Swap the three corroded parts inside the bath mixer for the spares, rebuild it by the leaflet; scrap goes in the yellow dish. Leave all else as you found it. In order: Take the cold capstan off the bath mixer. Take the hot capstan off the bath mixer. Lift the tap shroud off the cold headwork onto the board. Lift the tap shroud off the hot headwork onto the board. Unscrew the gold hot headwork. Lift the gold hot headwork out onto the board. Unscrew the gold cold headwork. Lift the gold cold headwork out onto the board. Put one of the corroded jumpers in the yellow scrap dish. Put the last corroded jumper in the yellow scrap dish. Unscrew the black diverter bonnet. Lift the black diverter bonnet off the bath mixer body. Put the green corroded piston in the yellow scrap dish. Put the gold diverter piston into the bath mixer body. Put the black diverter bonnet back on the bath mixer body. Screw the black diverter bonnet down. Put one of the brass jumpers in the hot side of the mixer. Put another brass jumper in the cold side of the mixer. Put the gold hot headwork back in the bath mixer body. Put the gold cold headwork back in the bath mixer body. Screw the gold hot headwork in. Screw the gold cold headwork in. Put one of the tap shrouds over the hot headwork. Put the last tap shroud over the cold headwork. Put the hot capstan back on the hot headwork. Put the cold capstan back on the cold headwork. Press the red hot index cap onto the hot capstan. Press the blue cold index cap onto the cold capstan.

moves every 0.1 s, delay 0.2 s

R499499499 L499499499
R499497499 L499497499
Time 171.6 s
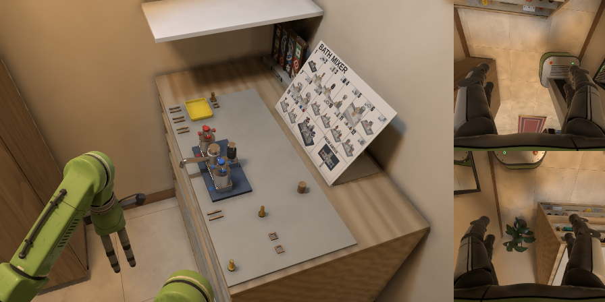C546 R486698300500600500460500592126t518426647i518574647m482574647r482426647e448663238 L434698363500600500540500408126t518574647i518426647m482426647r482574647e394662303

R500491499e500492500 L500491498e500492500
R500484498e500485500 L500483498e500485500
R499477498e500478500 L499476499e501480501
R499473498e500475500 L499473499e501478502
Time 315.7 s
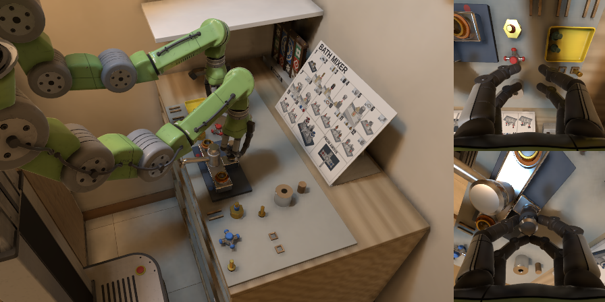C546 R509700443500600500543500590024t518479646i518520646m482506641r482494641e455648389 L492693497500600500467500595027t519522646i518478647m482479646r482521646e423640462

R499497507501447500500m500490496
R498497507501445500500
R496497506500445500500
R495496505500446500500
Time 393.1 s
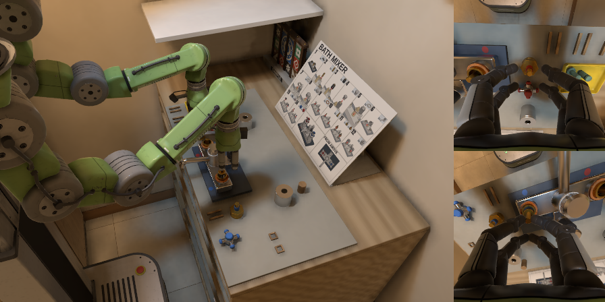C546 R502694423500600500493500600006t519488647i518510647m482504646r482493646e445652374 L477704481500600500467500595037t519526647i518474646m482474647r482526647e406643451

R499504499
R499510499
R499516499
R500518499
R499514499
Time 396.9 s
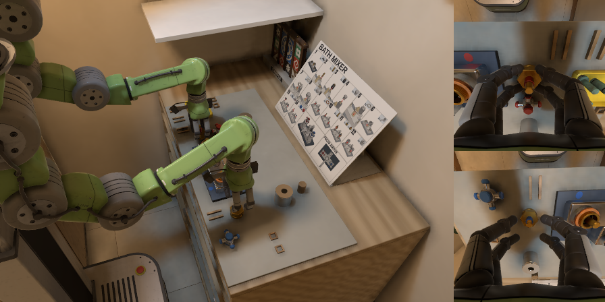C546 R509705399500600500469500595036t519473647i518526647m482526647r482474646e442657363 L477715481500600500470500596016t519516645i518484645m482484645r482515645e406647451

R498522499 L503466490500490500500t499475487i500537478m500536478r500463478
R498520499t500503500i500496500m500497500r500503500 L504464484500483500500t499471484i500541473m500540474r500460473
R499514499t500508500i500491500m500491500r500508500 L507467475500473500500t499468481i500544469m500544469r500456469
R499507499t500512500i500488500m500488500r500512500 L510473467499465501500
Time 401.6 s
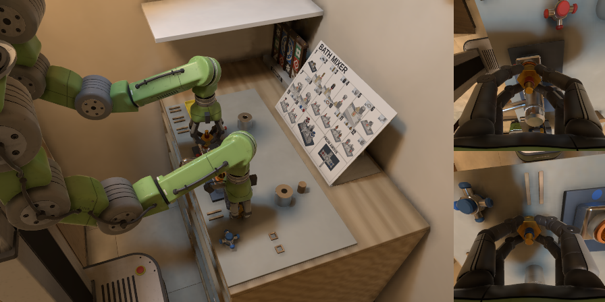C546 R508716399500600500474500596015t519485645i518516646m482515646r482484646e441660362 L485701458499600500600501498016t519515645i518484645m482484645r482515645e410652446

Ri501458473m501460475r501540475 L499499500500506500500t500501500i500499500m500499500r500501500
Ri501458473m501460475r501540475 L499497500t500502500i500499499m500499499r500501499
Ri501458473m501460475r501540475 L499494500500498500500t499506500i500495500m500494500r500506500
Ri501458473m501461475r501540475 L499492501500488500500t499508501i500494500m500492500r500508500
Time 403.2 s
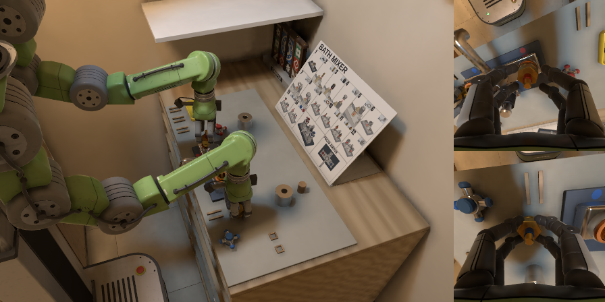C546 R508716399500600500474500596015t519485645i518516646m482515646r482484646e441660362 L485698459500600500485500599036t519526647i518474646m482474647r482526646e409642446

Ri502458473m502460475r502540474 L499499499500441500500
Ri502458473m502460475r502540474 L499499500500441500500
Ri502458473m502460475r502540474 L499499500500441500500e501493500
Ri502458473m502460475r502540474 L498499500500441500500
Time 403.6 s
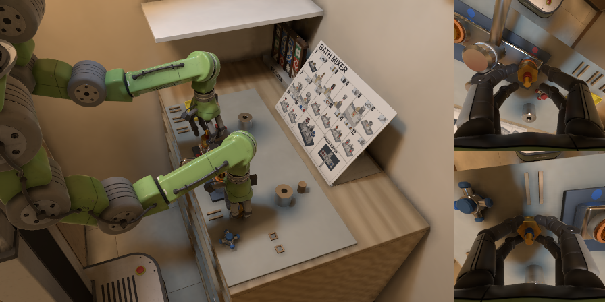C546 R508716399500600500474500596015t519485645i518516646m482515646r482484646e441660362 L485697459500600500414500552036t519526647i518474646m482474647r482526646e409638446

Ri502458473m502460475r502540474e501498501 L499499499500442500500e500498500
Ri502458473m502461475r502540474 L499500499500441500500
Ri502458473m502461475r502540474e501498500 L499499500500441499500e501501500
Ri502458473m502460475r502540475 L499499500500441499500
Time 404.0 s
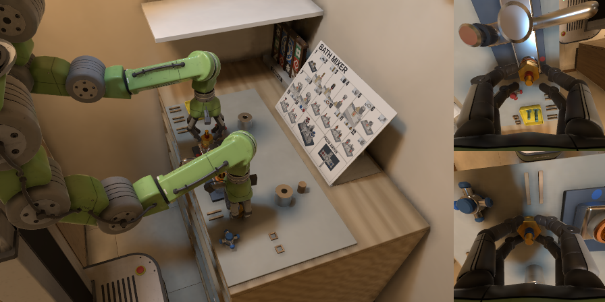C546 R508716399500600500474500596015t519485645i518516646m482515646r482484646e441659362 L485698459499600500405499468036t519526647i518474646m482474647r482526646e409636446

Ri502458473m502460475r502540475e501498500 L499500499500441500500e501502500
Ri502458472m502460474r502540474 L499499499500441500500
Ri502458473m502460475r502540474e501498500 L499500499500444500500e501502500
Ri502458473m502460475r502540474 L499502498500453500500e501505500
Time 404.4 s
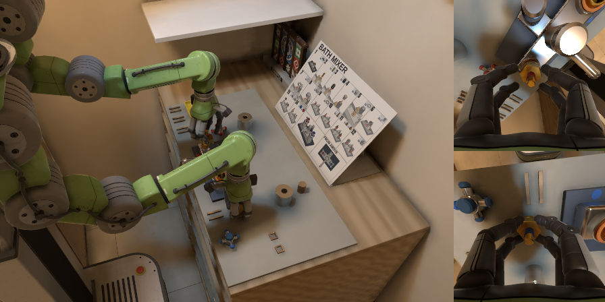C546 R508716399500600500474500596015t519485645i518516646m482515646r482484646e441659362 L485698459500600500464500407036t519526647i518474646m482474647r482526646e409636446

Ri502458473m502460475r502540475 L500504497500466500500t500497500i500502500m500503500r500498500
Ri502458473m502460475r502540475 L500506498500481500500t500495500i500508500m500505500r500492500
Ri502458473m502460475r502540475 L499506499t500495500i500510500m500505500r500490500
Ri502458473m502460475r502540475 L498504499t500495500i500505500m500505500r500495500
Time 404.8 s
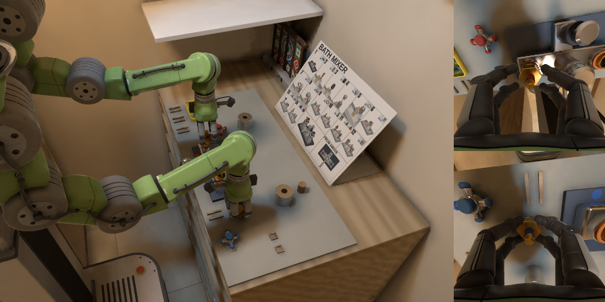C546 R508716399500600500474500596015t519485645i518516646m482515646r482484646e441659362 L485699458500600500526500403031t519523647i518476646m482476647r482524646e409637446

Ri502458473m502461475r502540475 Lt500495500i500504500m500505500r500496500
Ri502458473m502461475r502540475 Lt500497499i500505499m500505499r500495499
Ri502458473m502461475r502540475 L499500500t500489495i500519492m500518492r500481492
Ri502458473m502460475r502540475 L499500500500502500500t500482491i500529486m500528486r500471486
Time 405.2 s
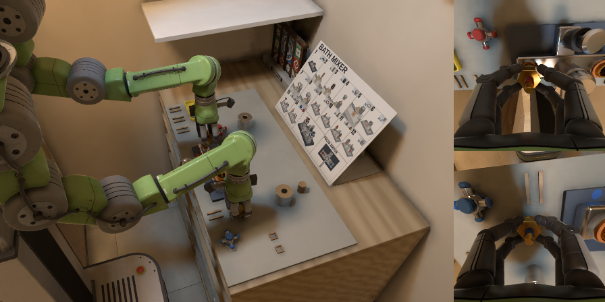C546 R508716399500600500474500596015t519485645i518516646m482515646r482484646e441659362 L485700458500600500526500404020t519518647i518482647m482481647r482518647e409637446

Ri502458472m502460475r502540474 L499500499500512500500m500526487
Ri502458472m502460475r502540474 L499499499501525500500t500480490i500531483m500529485r500468483
Ri502458473m502461475r502540475 L499499499500541500500t500479490i500533482m500531484r500466482
Ri502458473m502460475r502540475 L499499499500553500500i500534481m500531483r500466481
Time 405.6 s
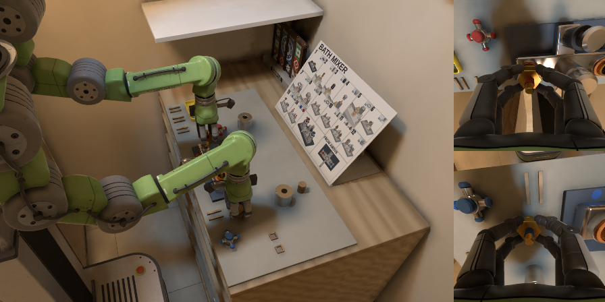C546 R508716399500600500474500596015t519485645i518516646m482515646r482484646e441659362 L485701458500600500509500400016t519515645i518484646m482484645r482516646e409638446

Rt498527485i502458472m502460475r502540474 L499499500500558499500
Ri502458472m502460475r502540474 L499499500500559499500t499480490
Ri502458473m502460475r502540475 L499499500500559500500
Ri502458472m502460474r502540474 L499499499500559500500
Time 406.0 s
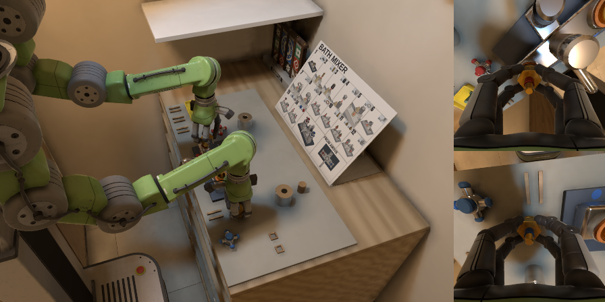C546 R508716399500600500474500596015t519485645i518516646m482515646r482484646e441659362 L485701458500600500442500419015t519515645i518484646m482484645r482516646e408641446

Ri502458472m502460474r502540474 L499499499500559500500
Ri502458472m502460474r502540474 L499499500500559500500
Ri502458472m502460474r502540474 L499499500500559500500
Ri502458472m502460474r502540474 L499499499500559500500i500533482m500530484r500467482
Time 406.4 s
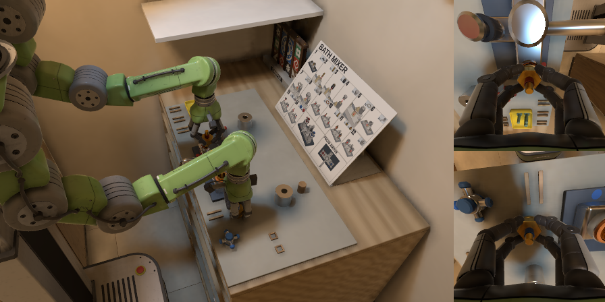C546 R508716399500600500474500596015t519485645i518516646m482515646r482484646e441659362 L485701458500600500400500492015t519515645i518484646m482484645r482516646e409644446

Ri502458472m502460474r502540474 L500499499500559500500
Ri502458472m502460474r502540474 L500499500500560500500
Ri502458472m502460474r502540474 L499499500500559500500
Ri502458472m502460474r502540474 L499499499500559500500
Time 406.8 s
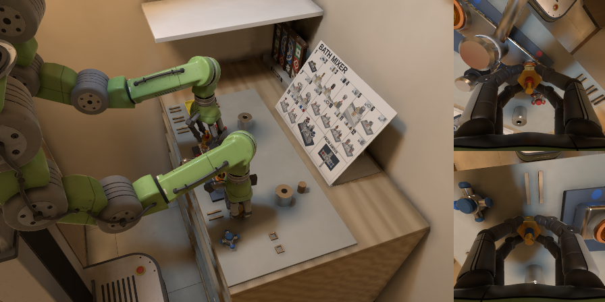C546 R508716399500600500474500596015t519485645i518516646m482515646r482484646e441659362 L485701458500600500430500571015t519515645i518484646m482484645r482516646e409647446

Ri502458472m502460474r502540474 L500499499500559500500
Ri502458472m502460474r502540474 L499499499500559500500
Ri502458472m502460474r502540474 L499499499500559500500
Ri502458472m502460474r502540474 L499499499500560500500
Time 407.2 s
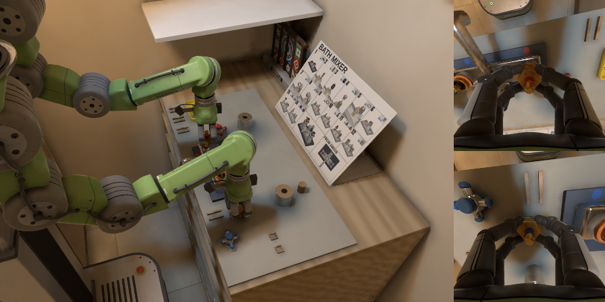C546 R508716399500600500474500596015t519485645i518516646m482515646r482484646e441659362 L485701458500600500509500600015t519515645i518484646m482484645r482516646e410650446

Ri502458472m502460474r502540474 L499499499500559500500
Ri502458472m502460474r502540474 L499499499500559500500
Ri502458472m502460474r502540474 L499499499500559500500
Ri502458472m502460474r502540474 L499499499500557500500t499485493i500526487m500523489r500474487
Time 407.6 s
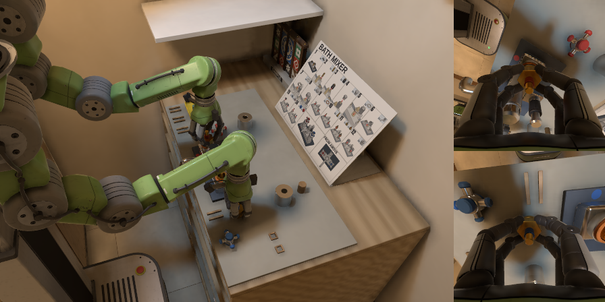C546 R508716399500600500474500596015t519485645i518516646m482515646r482484646e441659362 L485701458500600500582500557015t519515645i518484646m482484645r482516646e410653446

Ri502458472m502460474r502540474 L499499499500547499500t500495498i500509497m500508497r500491497
Ri502458472m502460474r502540474 L499499499500534499500t500501500i500499500m500499500r500501500
Ri502458472m502460474r502540474 L499499499500519500500t500501500i500499500m500499500
Ri502458472m502460474r502540474 Lt500502500i500499500m500499500r500501500
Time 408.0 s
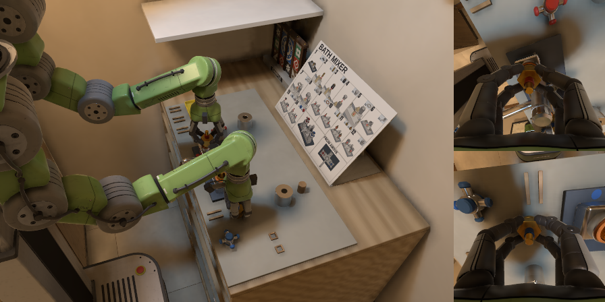C546 R508716399500600500474500596015t519485645i518516646m482515646r482484646e441659362 L485701458500600500599500485017t519516645i518483646m482483645r482517646e410655446

Ri502458472m502460474r502540474 L499497500t500502500i500499500m500498500r500501500
Ri502458472m502460474r502540474 L499494500500498500500t500506500i500495500m500494500r500506500
Ri502458472m502460474r502540474 L499493501500488500500t499507501i500493500m500492500r500508500
Ri502458472m502460474r502540474 L498493501500475500500m500494501r500506500
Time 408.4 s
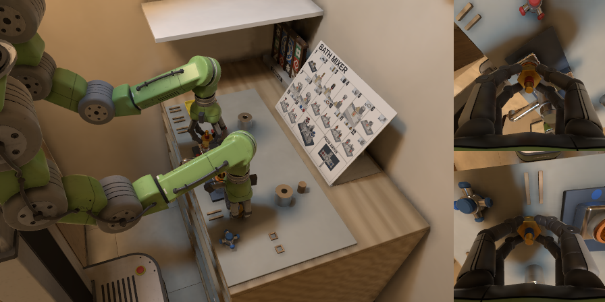C546 R508716399500600500474500596015t519485645i518516646m482515646r482484646e441659362 L485700458500600500597500475022t519519645i518480646m482481646r482520646e411655446

Ri502458472m502460474r502540474 L498495502500459500500
Ri502458472m502460474r502540474 L498497502500447500500t500502500
Ri502458472m502460474r502541474 L499498501500442500500t500501500
Ri502458472m502460474r502541474 L499498500500441500500
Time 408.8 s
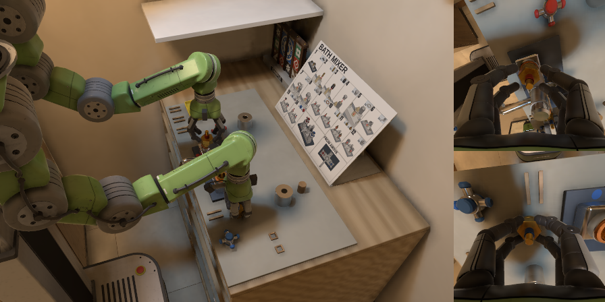C546 R508716399500600500474500596015t519485645i518516646m482515646r482484646e441659362 L485698459500600500595500530036t518525646i518474646m482474647r482526646e410652446

Ri502458472m502460474r502540474 L499499499500441500500
Ri502458472m502460474r502540474 L499499499500440500500
Ri502458472m502460474r502540474 L498500500500441500500
Ri502458472m502460474r502540474 L499499500500441500500
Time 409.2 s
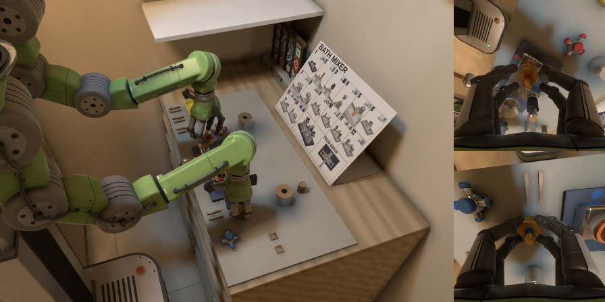C546 R508716399500600500474500596015t519485645i518516646m482515646r482484646e441659362 L485698459500600500548500588036t518526646i518473646m482474647r482526646e410648446

Ri502458472m502460474r502541474 L499499500500441500500
Ri502458472m502460474r502541474 L499499499500441500500
Ri502458472m502460474r502540474 L499500500500441500500
Ri502458472m502460474r502540474 L499499500500441500500
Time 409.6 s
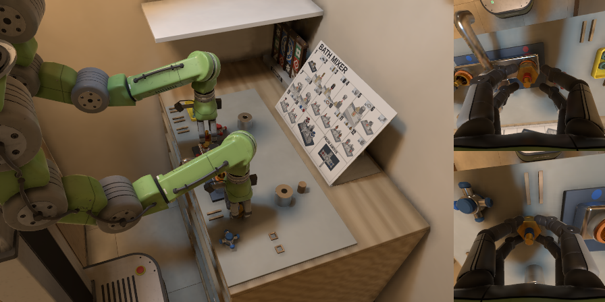C546 R508716399500600500474500596015t519485645i518516646m482515646r482484646e441659362 L485698459500600500454500589036t518526646i518473646m482474647r482526646e409644446

Ri502458472m502460474r502540474 L499499500500441500500
Ri502458472m502460474r502540474 L498500499500441500500
Ri502458472m502460474r502541474 L499499499500441500500
Ri502458472m502460474r502541474 L499499499500441500500
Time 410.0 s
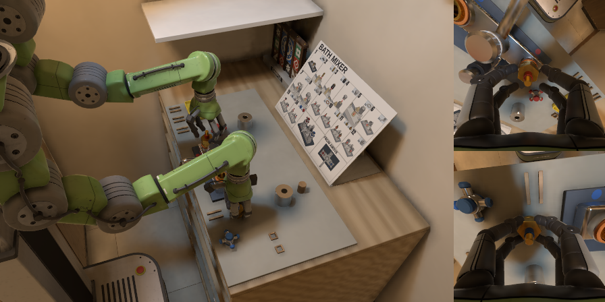C546 R508716399500600500474500596015t519485645i518516646m482515646r482484646e441659362 L485698459500600500402500521036t518526646i518473646m482474647r482526646e409639446

Ri502458472m502460475r502541474 L499499500500441500500
Ri502458472m502460475r502540474 L499499500500442500500
Ri502458472m502460474r502540473 L499499500500442499500
Ri502458472m502460474r502540474 L498500500501441500500
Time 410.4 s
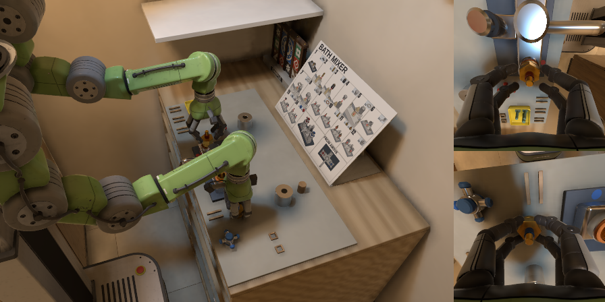C546 R508716399500600500474500596015t519485645i518516646m482515646r482484646e441659362 L485698459500600500421499439036t518526646i518473646m482474647r482526646e409635446

Ri502458472m502460474r502540474 L498499499500440500500
Ri502458472m502460474r502541474 L499499499500443500500
Ri502458472m502460474r502541474 L499502499500453500500
Ri502458472m502460474r502541474 L500505497500466500500t500498500i500502500m500503500r500498500
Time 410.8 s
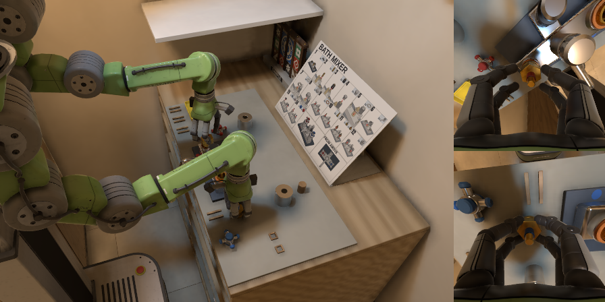C546 R508716399500600500474500596015t519485645i518516646m482515646r482484646e441659362 L485698459500600500494500400036t518526646i518473646m482474647r482526646e409631446

Ri502458472m502460474r502541474 L500507497500482500500t500493500i500508500m500505500r500492500
Ri502458472m502460474r502541474 L500506498501494499500t500491500i500510500m500505500r500490500
Ri502458472m502460474r502540474 L499504499t500496500i500504500m500505500r500496500
Ri502458472m502460475r502540474 L498501499500500500500t500496500i500505500m500505500r500496500
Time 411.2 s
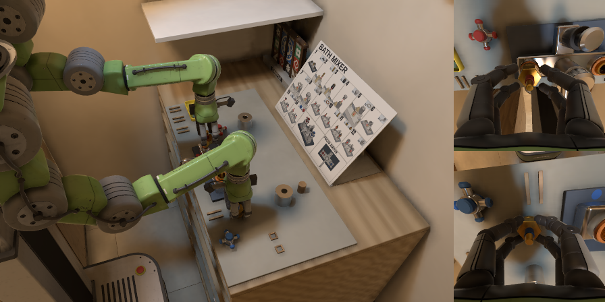C546 R508716399500600500474500596015t519485645i518516646m482515646r482484646e441659362 L485700458500600500526500404028t518521646i518478646m482477647r482522646e409630446

Ri502458472m502460474r502540474 Lt500500501i500501500m500502500r500499500
Ri502458472m502460474r502541474 Lt500492497i500514495m500512495r500486495
Ri502458472m502460474r502541474 Lt500480491i500530486m500528486r500471486
Ri502458472m502460475r502541474 Lt500474486i500538478m500536479r500462478
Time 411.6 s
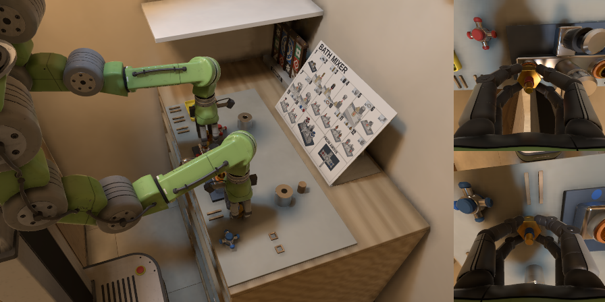C546 R508716399500600500474500596015t519485645i518516646m482515646r482484646e441659362 L485701458500600500527500404021t518518647i518481647m482481647r482519647e409631446

R499499500i502458472m502460475r502540474e501499501 L499499500500507500500t500482491i500529486m500526488r500472486e501505500
Ri502458472m502460474r502540474e501498501 L499499500500518500500t500487494i500522490m500519492r500478490e501514500
Ri502458472m502460474r502540474 L499499500500533500500i500521491m500518493r500479491
Ri502458472m502460474r502540474 L499499500500548500500t499488495m500517493
